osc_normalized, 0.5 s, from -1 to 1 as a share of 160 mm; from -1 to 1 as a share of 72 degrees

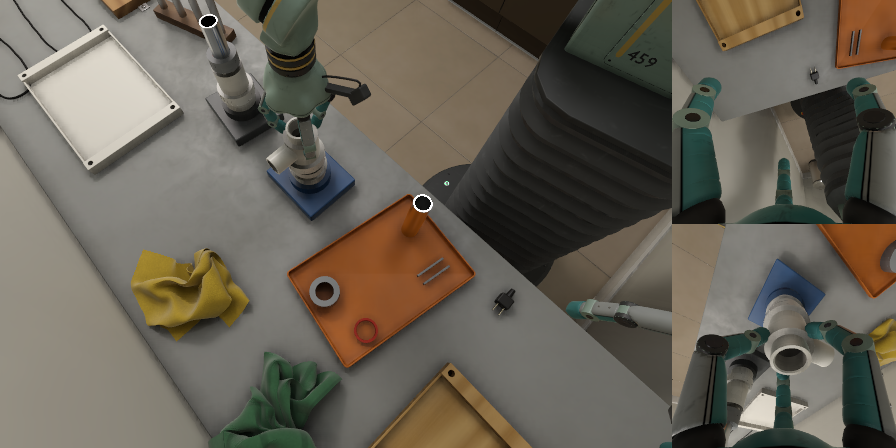R 421 -409 1017, 3 -1 -100, 99 -17 3, 49, tips 0 -27 145, 31 17 146, -30 16 146. L 477 105 1121, 0 0 -100, 0 -100 0, 142, tips 0 82 147, 71 -41 147, -71 -41 147. Base. Camera 657 -151 1511, -26 -22 -94, -59 81 -3

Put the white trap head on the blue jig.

[-0.005, -0.003, -0.030, -0.007, -0.002, 0.000, 0.53, 0.000, 0.000, 0.000, 0.000, 0.000, 0.000, 0.000, 0.000, 0.000, 0.000, 0.000, 0.000, 0.000, 0.000, 0.000, -1.00, 0.000, 0.000, 0.000, 0.000, 0.000, 0.000, 0.000, 0.000, 0.000, 0.000, 0.000, 0.000]
